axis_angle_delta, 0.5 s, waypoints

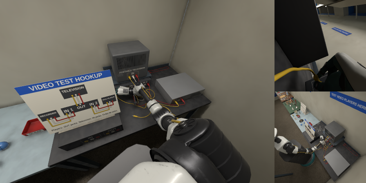R 614 -256 48, 73 28 -63, 18 80 57, 0, tips 15 37 125, 16 59 126, 7 44 66, -10 42 58, -22 41 53. Base. Head -38 45. Camera 68 -55 669, 53 -43 -73, -62 -79 1

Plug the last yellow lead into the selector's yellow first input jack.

position: 0.1 -0.1 0.0; thumb: 0.1 1.0 -0.3; index: 0.1 -1.0 -0.3; middle: 0.0 0.0 0.0; ring: 0.1 0.0 0.0; little: 0.0 0.0 0.0
base: 0.0 0.0 0.0
